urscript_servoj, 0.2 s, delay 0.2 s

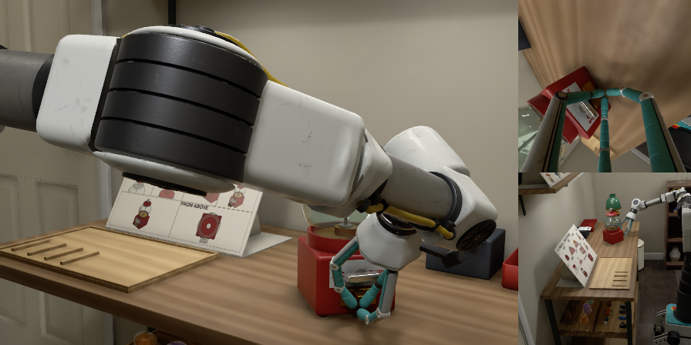R joints 60 87 -73 84 -52 54 -13, 558 -456 32, 38 48 -79, -92 23 -31, 7, tips 0 -8 199, 9 5 199, -9 5 199. Torso joints 279. Base. Camera -169 -898 359, 74 65 -15, 66 -75 0
servoj([1.0425, 1.5173, -1.2716, 1.4600, -0.9058, 0.9411, -0.2326])
rq_move(245)
set_thumb([0.000, -0.008, 0.199])
set_index([0.009, 0.005, 0.199])
set_middle([-0.009, 0.005, 0.199])
set_torso([0.279])
set_base([0.000, 0.000, 0.0000])

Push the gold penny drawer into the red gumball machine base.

servoj([1.0250, 1.5702, -1.2685, 1.4668, -0.8754, 0.9639, -0.2780])
rq_move(183)
set_thumb([0.000, -0.047, 0.201])
set_index([0.025, 0.014, 0.199])
set_middle([-0.024, 0.014, 0.199])
set_base([0.000, 0.000, 0.0004])
